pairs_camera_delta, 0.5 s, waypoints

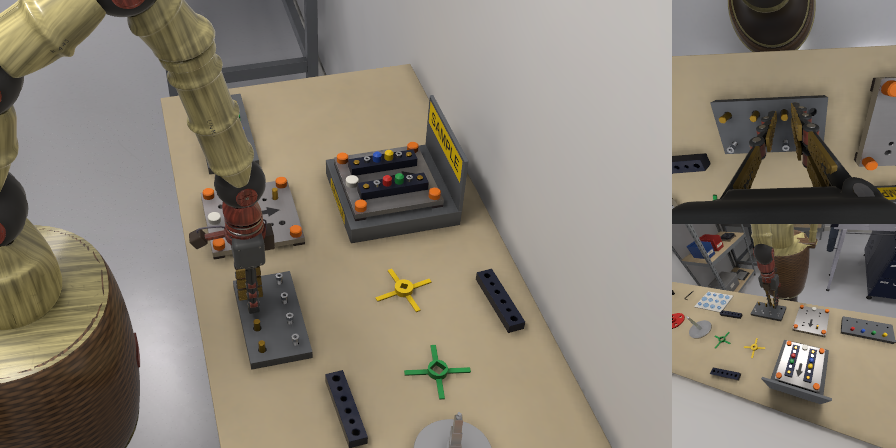R -153 132 1662, 0 72 70, -23 -68 70, 24. Base. Camera 1298, 0 -72 -69

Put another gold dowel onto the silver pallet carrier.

position x=+0 y=+2 z=+1 rotation rx=+0.0 ry=+0.0 rz=+0.0 grip=-24 | base forward=+0 left=+0 turn_left=+0.0
